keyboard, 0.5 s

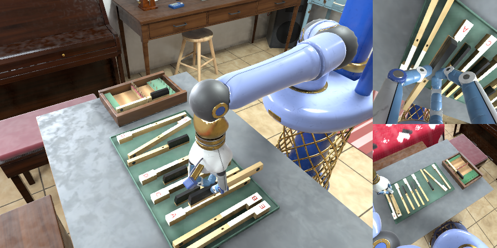R 57 538 408, 6 100 3, -51 1 86, 4, tips 0 -13 145, 5 6 143, -5 6 143. Base. Camera 675, 0 65 76, 100 0 0

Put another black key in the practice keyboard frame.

> a27 r1 w66 i2 q24 z29
